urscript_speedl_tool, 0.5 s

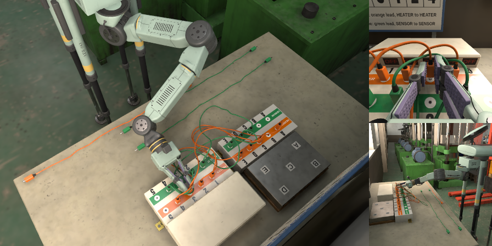R 17 913 313, 59 20 -78, -80 0 -60, 13. Base. Camera 1009, 1 86 52, 100 -1 0

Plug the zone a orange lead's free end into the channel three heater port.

speedl(in_tool([-0.009, -0.001, 0.001, 0.00, 0.00, -0.01]), a=5)
rq_move(254)
set_base([0.000, 0.000, 0.000])
